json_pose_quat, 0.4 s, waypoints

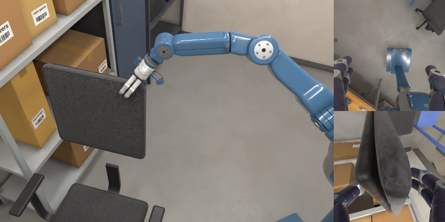R 658 -664 389, 52 -22 -83, 64 74 21, 71, tips 0 -45 146, 12 42 147, -12 44 147. L 551 225 623, 0 0 -100, 0 -100 0, 126, tips 0 75 145, 12 -74 147, -12 -74 147. Camera 894 182 1188, -29 -62 -73, -92 40 3
{"right": {"position": [0.658, -0.664, 0.389], "rotation": [0.295, 0.361, 0.885, -0.003], "gripper": 0.071, "thumb": [0.000, -0.045, 0.146], "index": [0.012, 0.042, 0.147], "middle": [-0.012, 0.044, 0.147]}, "left": {"position": [0.551, 0.225, 0.623], "rotation": [0.000, -1.000, 0.000, 0.001], "gripper": 0.126, "thumb": [0.000, 0.075, 0.145], "index": [0.012, -0.074, 0.147], "middle": [-0.012, -0.074, 0.147]}}

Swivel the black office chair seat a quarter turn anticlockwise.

{"right": {"position": [0.659, -0.663, 0.389], "rotation": [0.294, 0.365, 0.883, -0.004], "gripper": 0.109, "thumb": [0.000, -0.064, 0.146], "index": [0.012, 0.062, 0.147], "middle": [-0.012, 0.063, 0.147]}, "left": {"position": [0.551, 0.225, 0.624], "rotation": [0.000, -1.000, 0.000, 0.002]}}
